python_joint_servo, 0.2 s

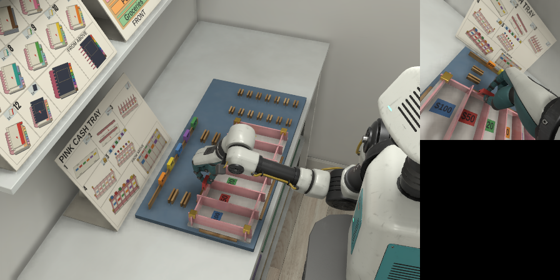R joints 4 22 108 13 -75 16, 465 -351 103, 0 -1 -100, 98 -17 0, 0, tips 15 36 124, 16 57 125, 7 45 63, -10 42 56, -22 41 51. Torso joints 457. Base. Camera 193 626 1261, 18 -69 -70, -97 -23 -2
arm.servo_j([0.077, 0.386, 1.881, 0.220, -1.314, 0.283])
arm.gripper.move(0.000)
arm.move_thumb(0.015, 0.036, 0.124)
arm.move_index(0.016, 0.057, 0.125)
arm.move_middle(0.007, 0.045, 0.063)
arm.move_ring(-0.010, 0.042, 0.056)
arm.move_little(-0.022, 0.041, 0.051)
torso.move(0.457)
base.move(0.000, 0.000, 0.000)

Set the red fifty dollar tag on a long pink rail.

arm.servo_j([0.088, 0.383, 1.873, 0.220, -1.328, 0.276])
arm.move_thumb(0.016, 0.046, 0.121)
arm.move_index(0.018, 0.045, 0.121)
arm.move_little(-0.021, 0.041, 0.051)
